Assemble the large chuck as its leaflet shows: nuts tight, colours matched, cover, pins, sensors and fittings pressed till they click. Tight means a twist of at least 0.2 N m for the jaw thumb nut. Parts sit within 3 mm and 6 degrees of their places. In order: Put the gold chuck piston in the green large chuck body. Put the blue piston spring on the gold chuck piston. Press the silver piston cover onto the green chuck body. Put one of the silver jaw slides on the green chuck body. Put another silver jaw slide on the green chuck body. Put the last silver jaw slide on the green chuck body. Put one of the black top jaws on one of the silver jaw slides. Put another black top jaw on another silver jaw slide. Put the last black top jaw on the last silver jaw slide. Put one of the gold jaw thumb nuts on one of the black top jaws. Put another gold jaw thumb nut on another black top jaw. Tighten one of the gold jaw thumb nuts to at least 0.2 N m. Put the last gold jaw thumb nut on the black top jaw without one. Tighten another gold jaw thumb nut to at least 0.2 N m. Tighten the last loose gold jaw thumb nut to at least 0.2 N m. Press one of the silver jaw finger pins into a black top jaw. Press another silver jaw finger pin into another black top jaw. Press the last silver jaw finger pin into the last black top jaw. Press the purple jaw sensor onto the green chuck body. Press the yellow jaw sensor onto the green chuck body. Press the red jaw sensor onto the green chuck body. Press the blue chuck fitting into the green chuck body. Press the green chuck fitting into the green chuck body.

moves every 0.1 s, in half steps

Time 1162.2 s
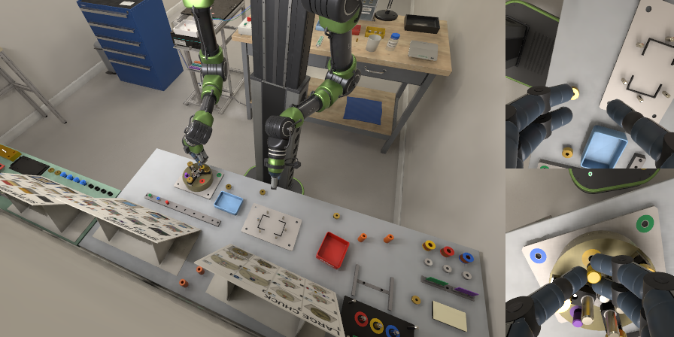C554 R430713418501600500582499443002t500490646i512510647m488509647e453647493 L513696376501600501481501402029t500524645i512477646m488478647e580637451

hold
hold
R500504500
R500508500
R500512500
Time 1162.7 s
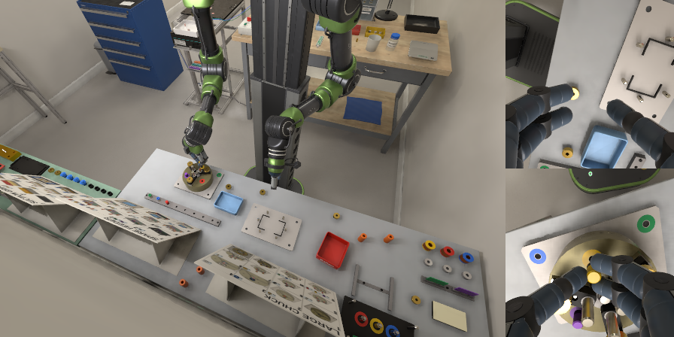C554 R430714418501600500582499443002t500490646i512510647m488509647e453648493 L513696376501600501481501402029t500524645i512477646m488478647e580637451

R499512502
R499512502
R499512502
hold
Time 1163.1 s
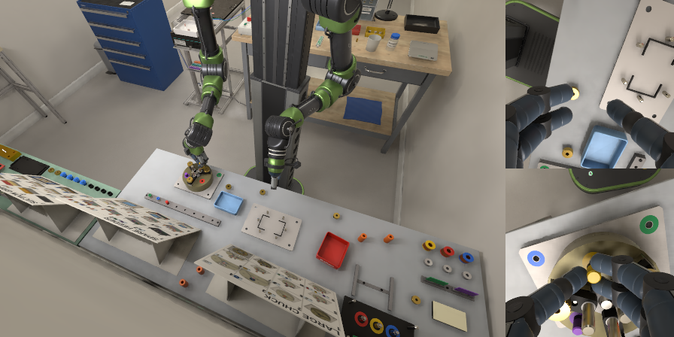C554 R430716418501600500582499443002t500490646i512510647m488509647e453648492 L513696376501600501481501402029t500524645i512477646m488478647e580637451

hold
R500500500499500502500
hold
hold
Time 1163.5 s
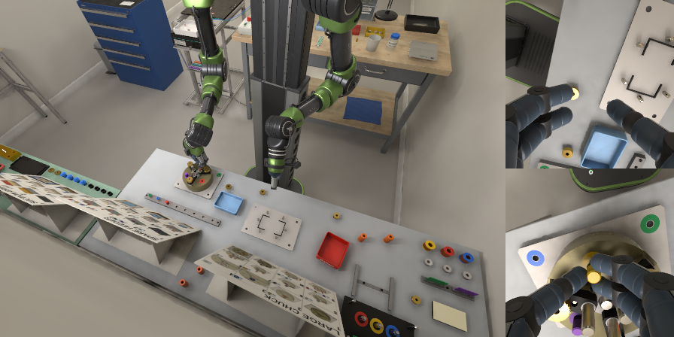C554 R430716417500600499582500443002t500490646i512510647m488509647e453648492 L513696376501600501481501402029t500524645i512477646m488478647e580637451

R501500503
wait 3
R502500501
R502502501
R502504501
R500504500
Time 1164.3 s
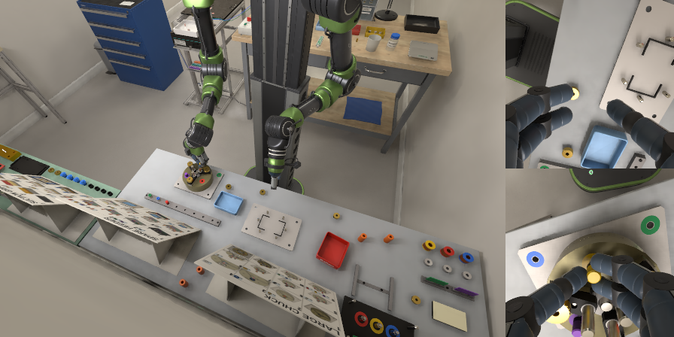C554 R430717418500600499582500443002t500490646i512510647m488509647e453648492 L513696376501600501481501402029t500524645i512477646m488478647e580637451

R499504502
R499504502
R499504502
R499504502
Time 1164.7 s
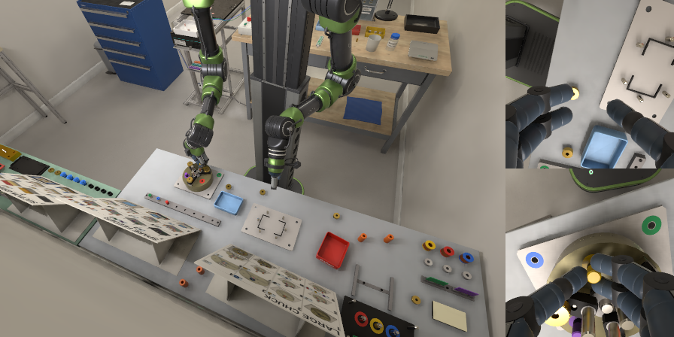C554 R430717418500600499582500443002t500490646i512510647m488509647e453648492 L513696376501600501481501402029t500524645i512477646m488478647e580637451

R500504500
R502504501
hold
hold
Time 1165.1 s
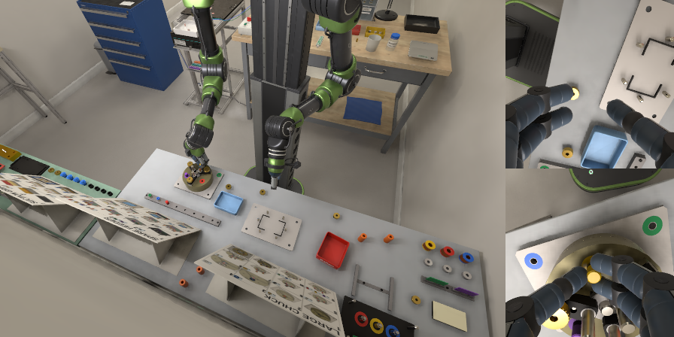C554 R430718418500600499582500443002t500490646i512510647m488509647e453648492 L513696376501600501481501402029t500524645i512477646m488478647e580637451

R499500502
hold
hold
Rt500503498
Rt500500499i500499499m500500499
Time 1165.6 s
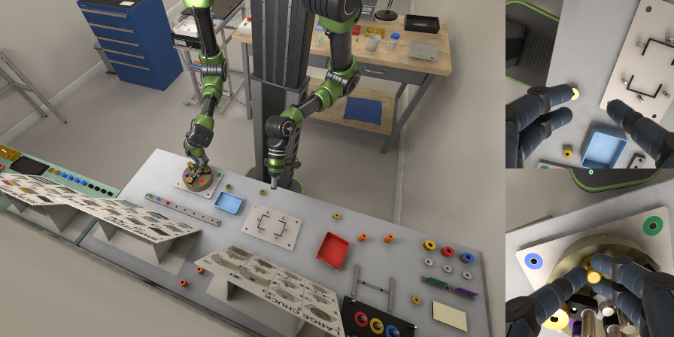C554 R430718418500600499582500443002t500490646i512510647m488509647e453648492 L513696376501600501481501402029t500524645i512477646m488478647e580637451

Rt500497499i500502499m500503499
Rt500497500i500503499m500504499
Rt500497500i500503500m500504500
Ri500503500
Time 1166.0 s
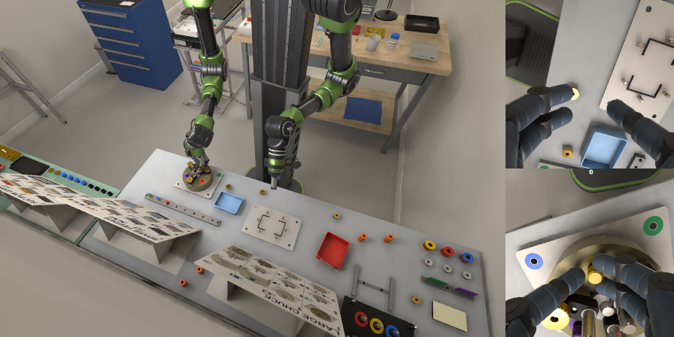C554 R430718418500600500582500443008t500487645i512512646m488511646e453648492 L513696376501600501481501402029t500524645i512477646m488478647e580637451

R502498501m500503501
R502494501
R502490501i500502501m500504501
R502484501
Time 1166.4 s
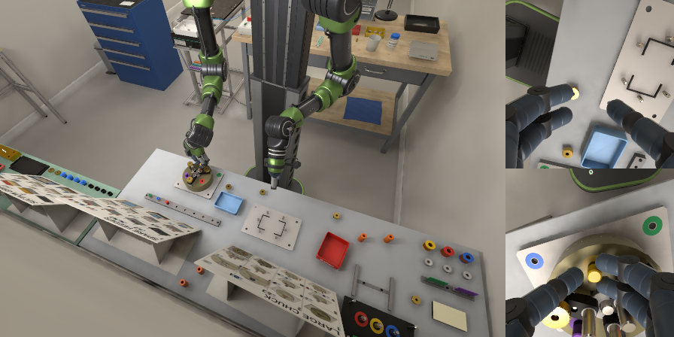C554 R430718418500600499582499443010t500486645i512514646m488513647e453648493 L513696376501600501481501402029t500524645i512477646m488478647e580637451

R500482500i500500501
R500480500i500499499
R499484502i500499499m500499500
hold
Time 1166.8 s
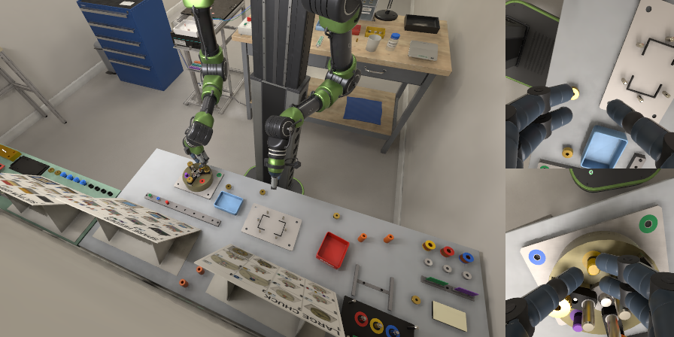C554 R430715418500600499582500443012t500486645i512514646m488515647e453647493 L513696376501600501481501402029t500524645i512477646m488478647e580637451

R501496503
hold
hold
R504498497t500504500i500496500m500494499
R506498496
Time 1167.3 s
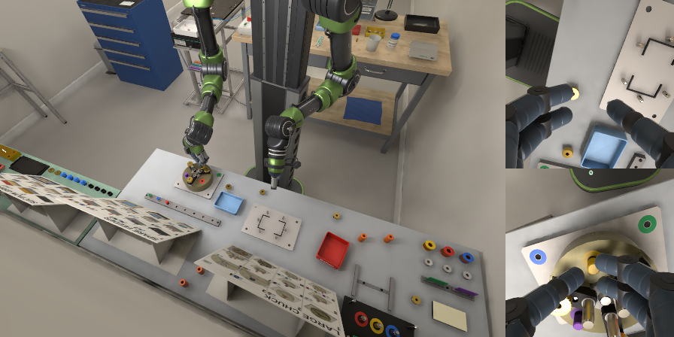C554 R430714418500600499582500443007t500488645i512512646m488512646e453647493 L513696376501600501481501402029t500524645i512477646m488478647e580637451

R507498495t500504500i500496500m500495500
R507498495t500504500i500496500m500496500
R506500496t500504500i500496500m500496500
Rt500504500i500496500m500496500
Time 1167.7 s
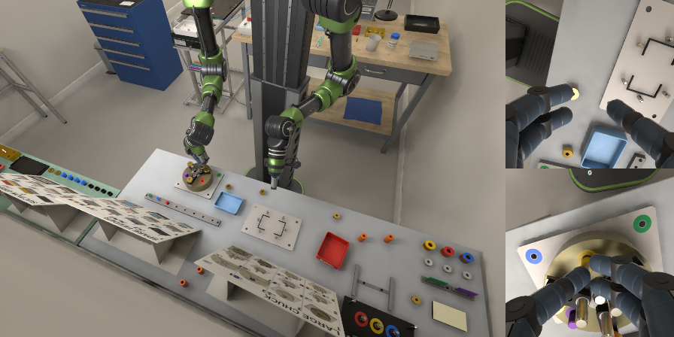C554 R431714417500600499582500443000t500492645i512508646m488506646e453648492 L513696376501600501481501402029t500524645i512477646m488478647e580637451

Rt500501500i500499500m500499500
Rt500503499i500497499m500497499
Rt500507497i500495498m500495498
Rt500508496i500494497m500494497
Ri500495498
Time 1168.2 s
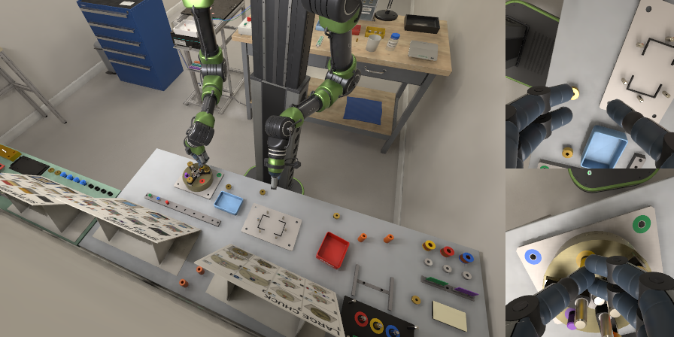C554 R431714417500600499582500443000t500496644i512504645m488504646e453648492 L513696376501600501481501402029t500524645i512477646m488478647e580637451

Rm500495498
hold
Rt500505498
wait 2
R500502500
hold
R500504500
hold
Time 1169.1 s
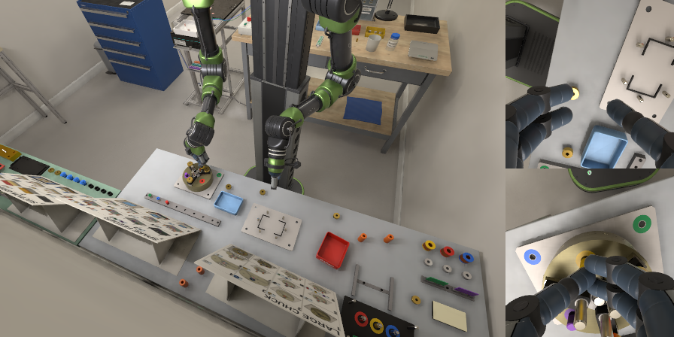C554 R431715417500600499582500443000t500496644i512504645m488504646e453648492 L513696376501600501481501402029t500524645i512477646m488478647e580637451

R501504503
hold
R501504503
R500502500
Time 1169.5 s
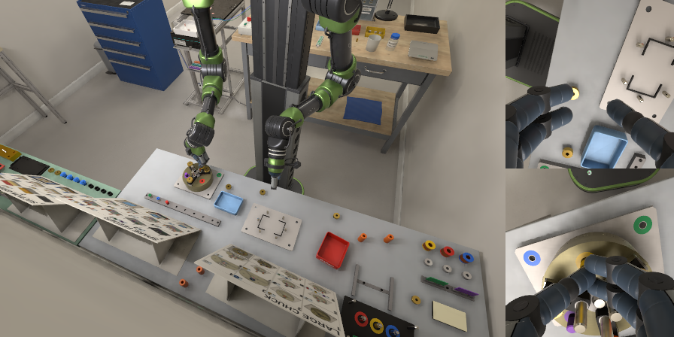C554 R431715417500600499582500443000t500496644i512504645m488504646e453648492 L513696376501600501481501402029t500524645i512477646m488478647e580637451

hold
hold
hold
R499502502
R499506502
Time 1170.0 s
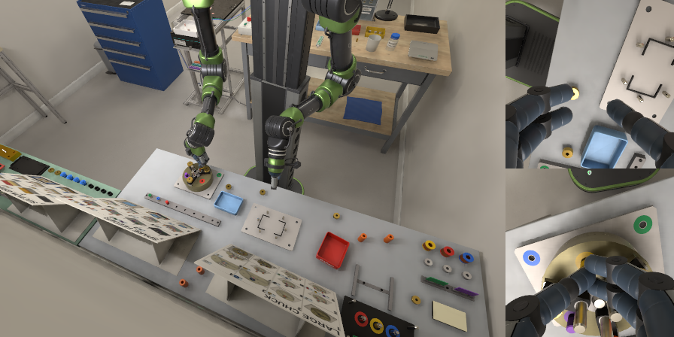C554 R431715417500600499582500443000t500496644i512504645m488504646e453648492 L513696376501600501481501402029t500524645i512477646m488478647e580637451

R499512502
R499514502
L500500500
hold
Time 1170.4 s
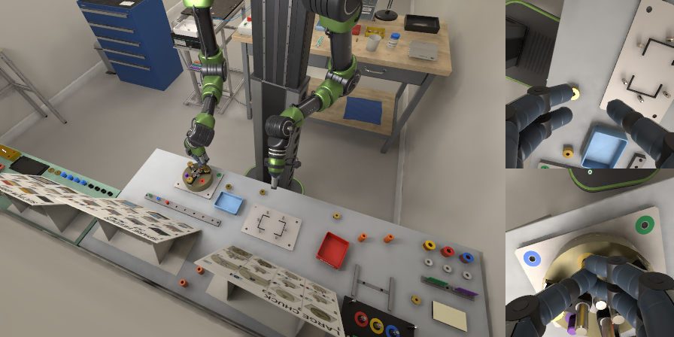C554 R431716417500600499582500443000t500498643i512504646m488504646e453648492 L513696377501600501481501402029t500524645i512477646m488478647e580637451

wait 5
R500512500
hold
hold
R500494500
R500486500
R500470500501494498500
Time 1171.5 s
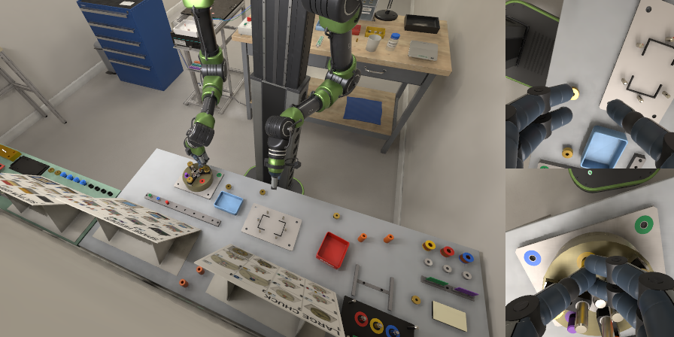C554 R431715417500600500582500443000t500497644i512504646m488504646e453648492 L513696376501600501481501402029t500524645i512477646m488478647e580637451

R498456499501488498500
R493456492501480498500t500500499i500501499m500500499
R484464483500474500500t500490501i500509501m500509501
R476474475500470500500t500483502i500514501m500514501
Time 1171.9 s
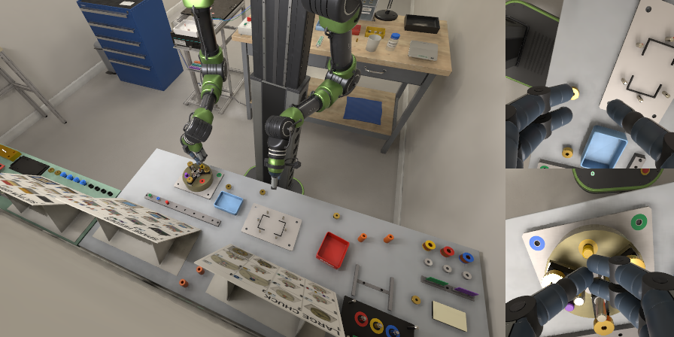C554 R429708415501600500588499453000t500492644i512508646m488508646e453648492 L513696376501600501481501402029t500524645i512477646m488478647e580637451

R472478471499466502500i500514501m500515501
R468486465499464502500
R463492460499460502500m500505500
R459498456500460500500
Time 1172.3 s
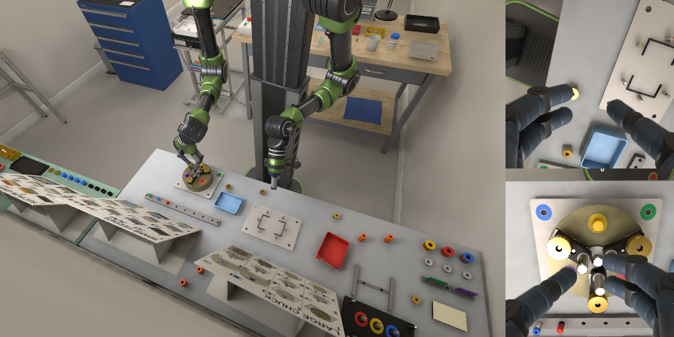C554 R424706409501600500596499473023t500479646i512520646m488520647e453648490 L513696376501600501481501402029t500524645i512477646m488478647e580637451

R457500455498458499500
R457500455498458499500
R457500455497458501500
R457498455499458502500
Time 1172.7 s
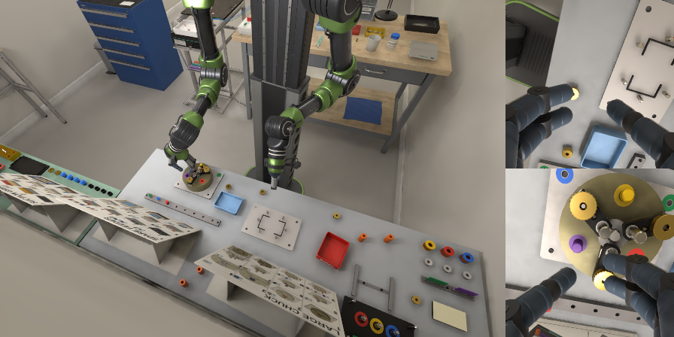C554 R417706401501600500600499496024t500479646i512520646m488520647e453648485 L513696376501600501481501402029t500524645i512477646m488478647e580637451

R457500455499458502500
R455512450497456501500
R453526449497454501500
R451538445497452501500
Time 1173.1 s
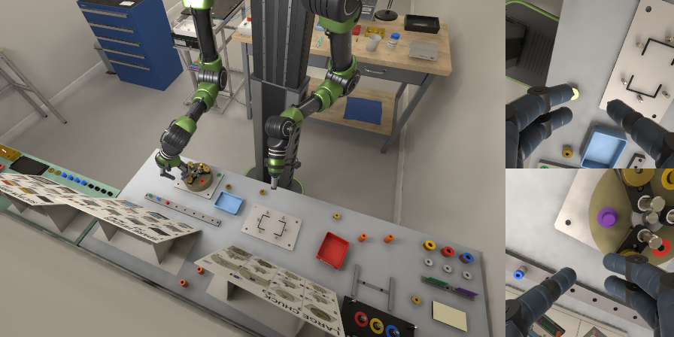C554 R409709393501600500598499522024t500479646i512520646m488520647e452649479 L513696376501600501481501402029t500524645i512477646m488478647e580637451

R451544445499452502500
R449546445497452501500
R449546445497452501500
R451544445497452501500
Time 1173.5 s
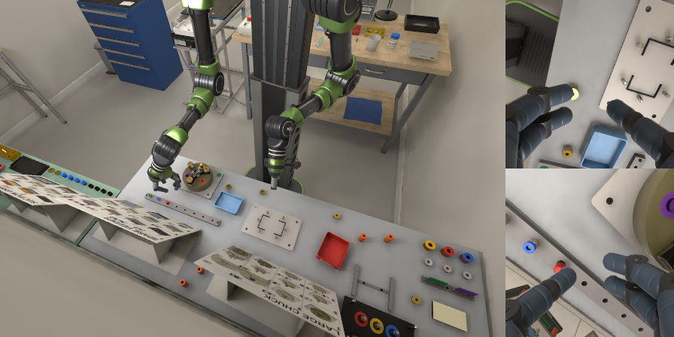C554 R401716383501600500588499548024t500479646i512520646m488520647e449648471 L513696376501600501481501402029t500524645i512477646m488478647e580637451

R452542446497454501500
R463536460497468501500
R476528475
R488522488
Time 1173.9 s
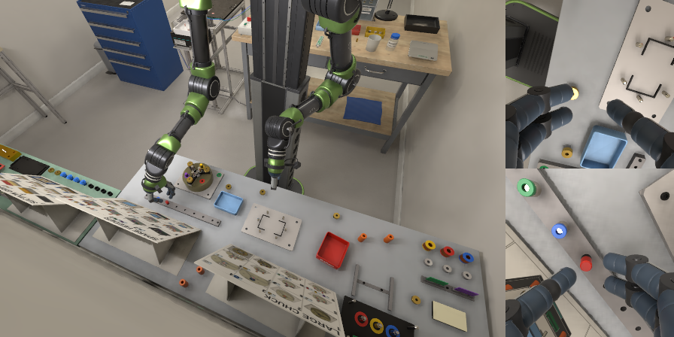C554 R395723376501600500578499563024t500479646i512520646m488520647e445647464 L513696376501600501481501402029t500524645i512477646m488478647e580637451

R493518492
R495512496
R498506499500500500500
hold
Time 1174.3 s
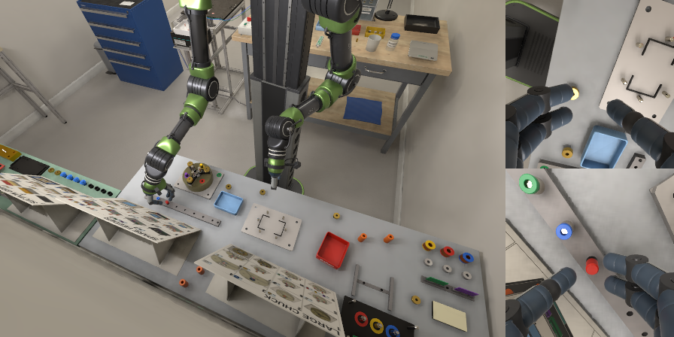C554 R394725375501600500578499563024t500479646i512520646m488520647e444647462 L513696376501600501481501402029t500524645i512477646m488478647e580637451

hold
R501506503t500503500i500496500m500496500
R502510501t500504499i500498500m500498500
R500514500t500503500i500498500m500497500
